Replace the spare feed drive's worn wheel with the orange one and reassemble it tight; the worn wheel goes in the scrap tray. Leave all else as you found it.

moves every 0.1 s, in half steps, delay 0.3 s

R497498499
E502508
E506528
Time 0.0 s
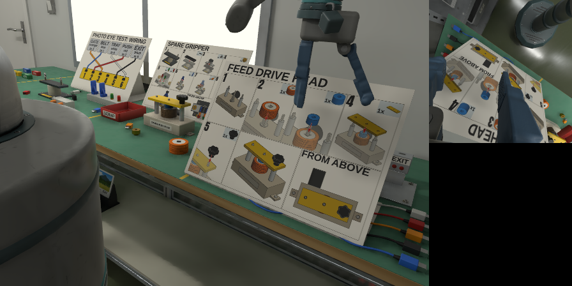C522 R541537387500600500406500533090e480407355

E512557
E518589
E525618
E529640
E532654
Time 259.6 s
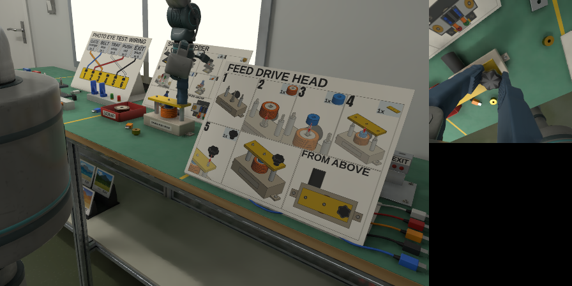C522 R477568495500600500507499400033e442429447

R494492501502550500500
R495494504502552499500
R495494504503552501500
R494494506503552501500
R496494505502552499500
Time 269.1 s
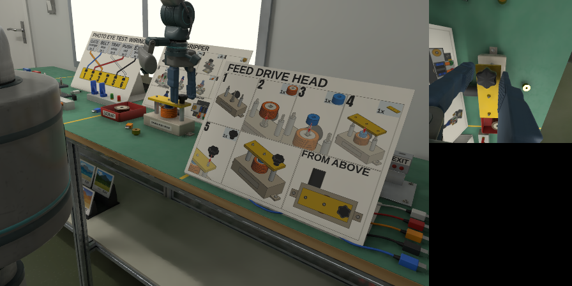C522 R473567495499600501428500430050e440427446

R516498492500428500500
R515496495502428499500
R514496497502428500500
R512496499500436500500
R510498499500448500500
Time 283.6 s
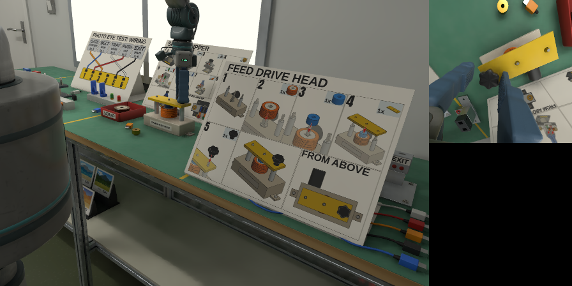C522 R475568504500600499472500596051e441432451

R490498487500428500500
R492496485499428501500
R493498483498428501500
R496498482501428502500
R496496482501426502500
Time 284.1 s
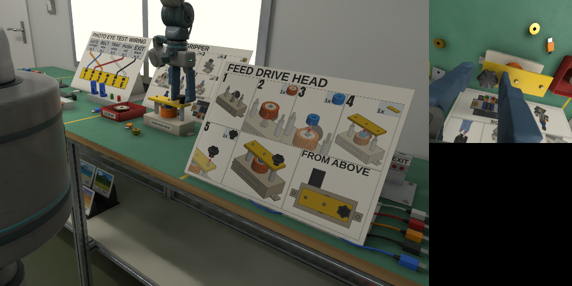C522 R472568502500600500417500556051e439430450

R499496484500426500500
R501498486500428500500
R501498484500428500500
R504498482500428500500
R506498483500428500500
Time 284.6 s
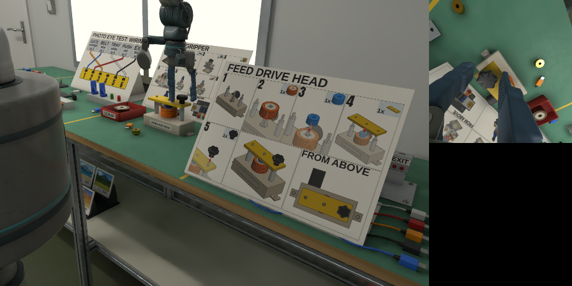C522 R471567498500600500400500491051e439428448

R509500484500426500500
R511500486500426500500
R514498489500428500500
R514496492500428500500
R512496493500428500500
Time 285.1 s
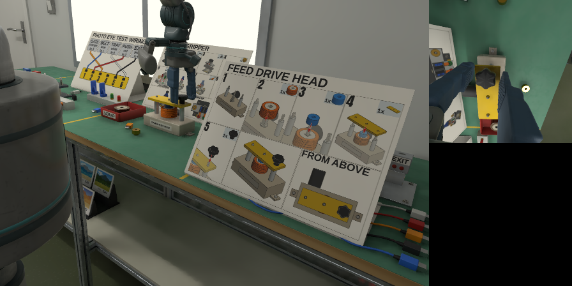C522 R473568494500600500429500430051e440427446

R513498495500428500500
R514498497500426500500
R512498501500432500500
R510496502500444498500
R506496501500456498500
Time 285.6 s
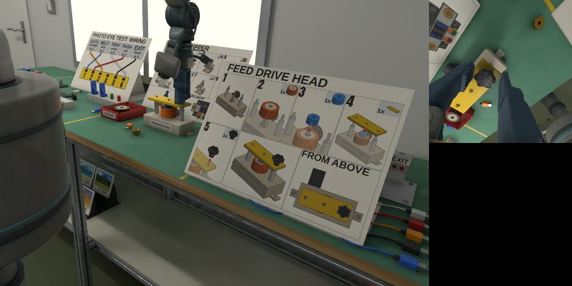C522 R477568493499600500489500401051e443428445

R504496501500468500500
R502498501500482500500
hold
hold
R500496500500500500496
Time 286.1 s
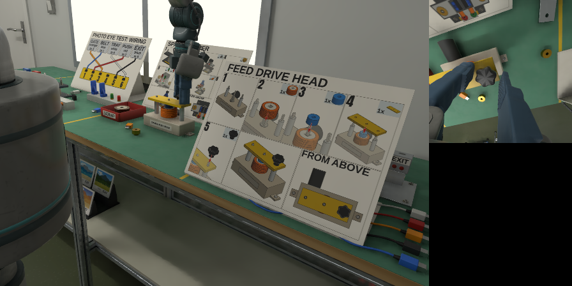C522 R479568493500600499538500407051e444429445

R498498504
R497500507503502499490
R495500507
R497498503
R499498502
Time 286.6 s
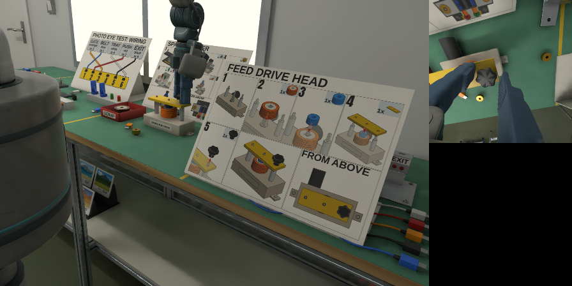C522 R480568494500600499541499409046e444429446

hold
hold
R497498497500500500493
hold
hold
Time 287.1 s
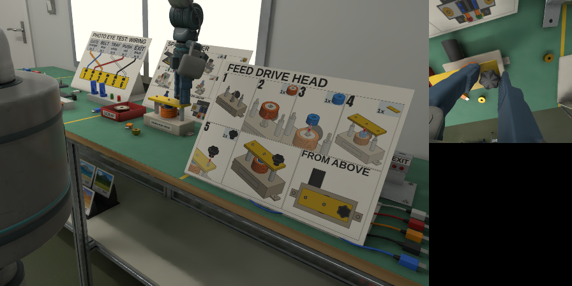C522 R479568495500600500540500408041e443429446

hold
hold
R500496496500500500492
hold
hold
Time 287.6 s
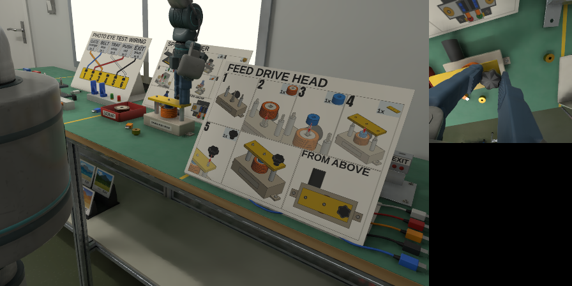C522 R479568495500600500540500408035e443429446

R500496496500500500504
hold
hold
hold
hold
hold
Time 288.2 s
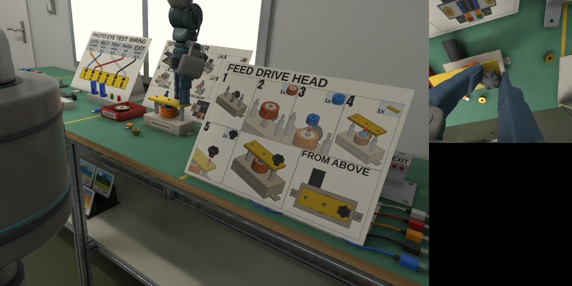C522 R479568496500600500540500408034e443429446

hold
R500496496500506500500
R498496495500512500500
R498496495500516500500
R498498495500516500500
R498498495500516500500
R499498496500516500500
R499498496500516500500
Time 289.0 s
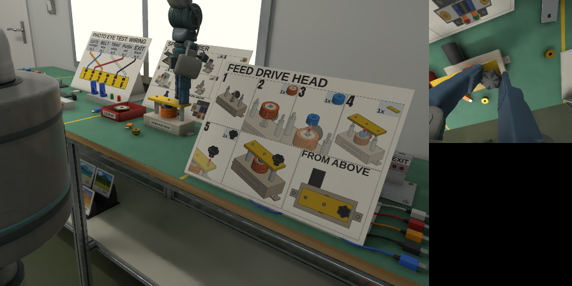C522 R479568495500600500531500405034e443429446

R499498496500516500500
R499498496500516500500
R499498496500516500500
R499498496500516500500
R499496496500516500500
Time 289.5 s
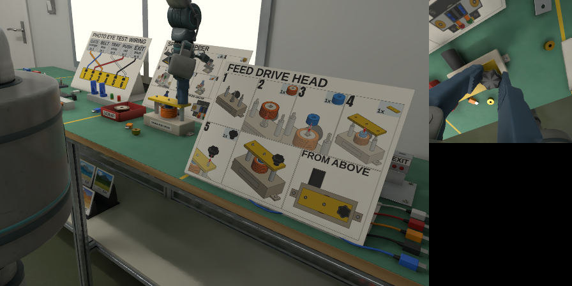C522 R478568495500600500517500402034e443429446

R500498496500516500500
R500498496500516500500
R500498496500516500500
R500498496500516500500
R498496496500518500500
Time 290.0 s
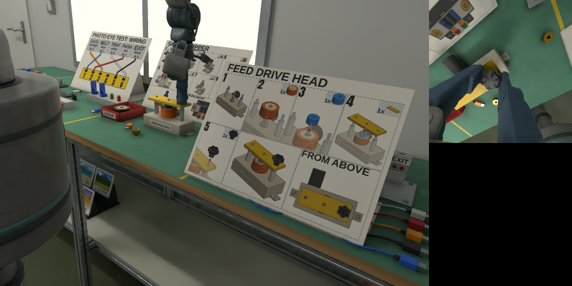C522 R477568495500600500503500400034e443429446

R498496496500518500500
R500496496500516500500
R500496496500516500500
R499496496500516500500
R499496496500516500500
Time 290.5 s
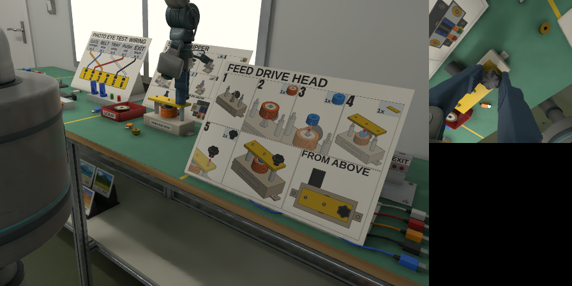C522 R477568495500600500488500401034e442429447

R499496496500516500500
R500496498500516500500
R500496498500516500500
R499496498500516500500
R499496498500516500500
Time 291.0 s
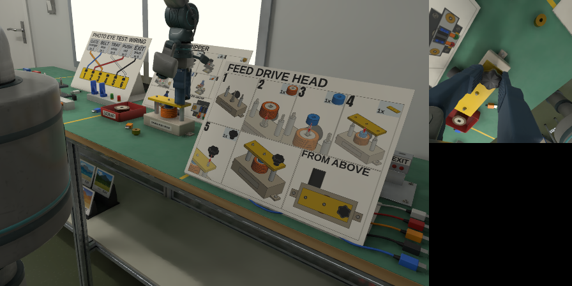C522 R476568495500600500476500403034e442429447

R499496498500516500500
R501496497500516500500
R501496497500516500500
R498496496500516500500
R498496496500516500500
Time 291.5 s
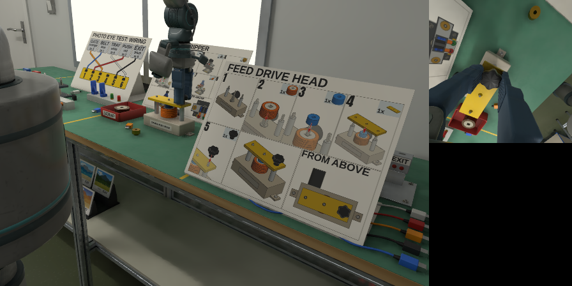C522 R476568496500600500461500408034e442429447

R498496496500512500500
R500496496500508500500
R500496496500506500500
R500496496500506500500
R500496496500506500500
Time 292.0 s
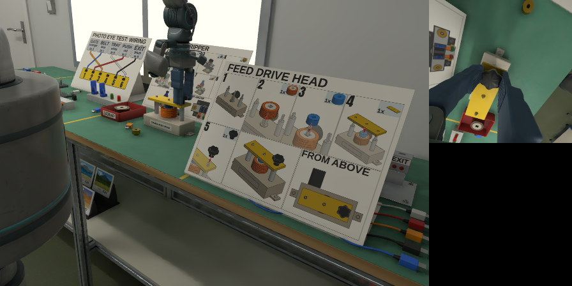C522 R475568496500600500450500413034e441428447

R500496496500508500500
R500496496500510500500
R498496497500514500500
R498496497500516500500
R498498497501516502500
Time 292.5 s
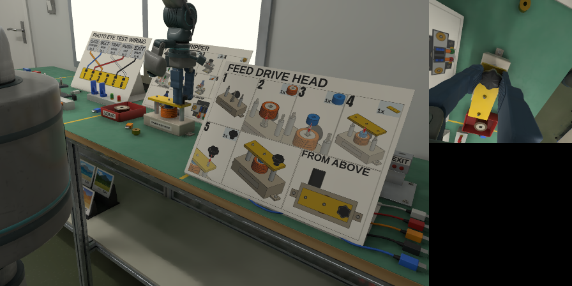C522 R475568496500600500445500417034e441428447

R499498498501516502500
R500498497500516500500
R500498497500516500500
R500498497500516500500
R500498497500516500500
